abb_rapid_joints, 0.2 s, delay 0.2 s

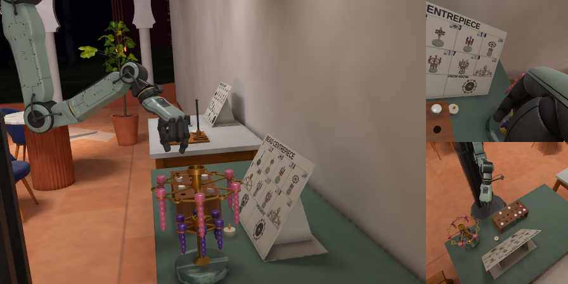R joints 18 -3 121 -18 -83 25, 500 -183 286, 1 -3 -100, 69 -72 3, 22, tips 20 28 148, 20 85 150, 8 52 90, -13 49 80. Torso joints 819. Camera 400 -1418 594, 17 96 -23, 98 -19 -5
MoveAbsJ [17.9,-3.4,121.4,-17.6,-83.2,24.5], vmax, fine, tool0;
g_MoveTo 21.7;
Set_thumb [19.8,27.6,148.2];
Set_index [19.9,84.5,149.7];
Set_middle [8.3,52.2,89.7];
Set_ring [-13.2,48.6,79.6];
Set_torso [819.2];

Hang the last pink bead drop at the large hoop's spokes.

MoveAbsJ [5.3,-3.7,118.4,-24.1,-84.2,36.3], vmax, fine, tool0;
g_MoveTo 21.8;
Set_thumb [20.0,27.4,148.2];
Set_index [19.5,83.8,149.6];
Set_middle [7.8,52.0,89.4];
Set_ring [-13.3,48.6,79.2];
